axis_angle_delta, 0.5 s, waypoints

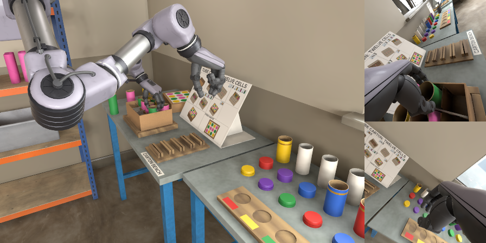R 438 -381 1133, 1 1 -100, 100 -1 1, 21, tips 15 29 124, 22 65 125, 5 65 125, -11 40 66, -27 37 60. L 473 172 901, 1 0 -100, -59 81 -1, 44, tips 15 -16 124, 23 -75 125, 5 -75 126, -12 -43 55, -28 -41 51. Base. Camera 36 -1027 1374, 41 82 -40, 89 -46 -4

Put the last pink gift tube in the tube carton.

right position: 0.0 0.0 0.0; rotation: 0.78 0.45 0.45 0.6; gripper: 2.1; thumb: 0.0 0.0 0.0; index: 0.0 0.0 -0.1; middle: 0.0 0.0 0.0; ring: 0.0 0.0 0.0; little: 0.0 0.1 -0.1
left position: 0.0 0.0 0.0; gripper: 5.7; thumb: 0.0 0.5 0.0; index: 0.1 -0.7 0.0; middle: 0.0 -0.8 0.0; ring: 0.0 0.1 0.5; little: 0.1 0.3 0.5
base: -0.1 0.0 0.0
